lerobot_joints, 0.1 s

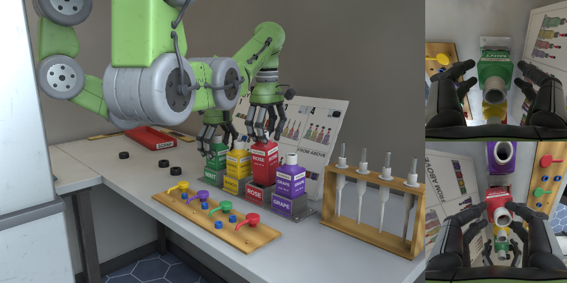R joints -20 -8 83 37 122 145 -37, 501 -46 983, 0 0 -100, -100 1 0, 30, tips 18 -23 147, 18 23 147, -18 23 147, -18 -24 146. L joints -8 -10 55 68 121 147 -52, 489 143 904, 0 0 -100, 100 0 0, 74, tips 18 45 146, 18 -45 146, -18 -45 146, -18 44 147. Torso joints 747. Base. Camera -190 -641 1220, 62 74 -27, 76 -65 -3
{"right_j1.pos": -20.0, "right_j2.pos": -8.1, "right_j3.pos": 83.0, "right_j4.pos": 36.5, "right_j5.pos": 122.1, "right_j6.pos": 145.0, "right_j7.pos": -37.3, "right_grip.pos": 24, "right_thumb_x.pos": 18.5, "right_thumb_y.pos": -22.6, "right_thumb_z.pos": 146.7, "right_index_x.pos": 18.4, "right_index_y.pos": 23.2, "right_index_z.pos": 147.0, "right_middle_x.pos": -18.4, "right_middle_y.pos": 23.2, "right_middle_z.pos": 146.9, "right_ring_x.pos": -18.4, "right_ring_y.pos": -24.5, "right_ring_z.pos": 146.3, "left_j1.pos": -7.7, "left_j2.pos": -10.3, "left_j3.pos": 55.1, "left_j4.pos": 67.5, "left_j5.pos": 120.7, "left_j6.pos": 146.9, "left_j7.pos": -51.5, "left_grip.pos": 58, "left_thumb_x.pos": 18.4, "left_thumb_y.pos": 44.8, "left_thumb_z.pos": 146.4, "left_index_x.pos": 18.4, "left_index_y.pos": -44.7, "left_index_z.pos": 146.4, "left_middle_x.pos": -18.4, "left_middle_y.pos": -44.7, "left_middle_z.pos": 146.4, "left_ring_x.pos": -18.4, "left_ring_y.pos": 44.4, "left_ring_z.pos": 146.6, "t1.pos": 747.1, "forward.pos": 0.0, "left.pos": 0.0, "turn_left.pos": 0.0}

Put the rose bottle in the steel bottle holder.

{"right_j1.pos": -19.8, "right_j2.pos": -6.6, "right_j3.pos": 83.1, "right_j4.pos": 35.3, "right_j5.pos": 121.7, "right_j6.pos": 145.5, "right_j7.pos": -37.9, "right_grip.pos": 22, "right_thumb_x.pos": 18.5, "right_thumb_y.pos": -20.5, "right_thumb_z.pos": 146.7, "right_index_x.pos": 18.4, "right_index_y.pos": 22.2, "right_index_z.pos": 146.9, "right_middle_x.pos": -18.4, "right_middle_y.pos": 20.2, "right_middle_z.pos": 146.9, "right_ring_x.pos": -18.4, "right_ring_y.pos": -21.2, "right_ring_z.pos": 147.3, "left_j1.pos": -7.7, "left_j2.pos": -10.4, "left_j3.pos": 55.2, "left_j4.pos": 67.6, "left_j5.pos": 120.7, "left_j6.pos": 146.9, "left_j7.pos": -51.6, "left_grip.pos": 59, "left_thumb_x.pos": 18.4, "left_thumb_y.pos": 45.0, "left_thumb_z.pos": 146.4, "left_index_x.pos": 18.4, "left_index_y.pos": -45.1, "left_index_z.pos": 146.4, "left_middle_x.pos": -18.4, "left_middle_y.pos": -45.1, "left_middle_z.pos": 146.4, "left_ring_x.pos": -18.4, "left_ring_y.pos": 44.8, "left_ring_z.pos": 146.6, "t1.pos": 747.1, "forward.pos": 0.0, "left.pos": 0.2, "turn_left.pos": 0.0}
